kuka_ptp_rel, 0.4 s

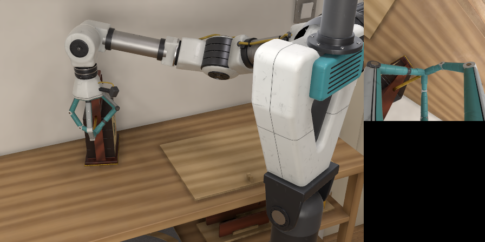R joints 64 3 -53 57 -132 102 142, 617 64 138, -1 0 -100, 19 98 0, 0, tips 0 -4 167, 5 3 167, -4 2 167. Torso joints 498. Base. Camera -393 725 878, 61 -61 -50, -71 -70 -1

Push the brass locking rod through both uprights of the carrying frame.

PTP_REL {A1 0.51, A2 0.32, A3 0.20, A4 -1.24, A5 0.11, A6 -0.40, A7 -1.27}
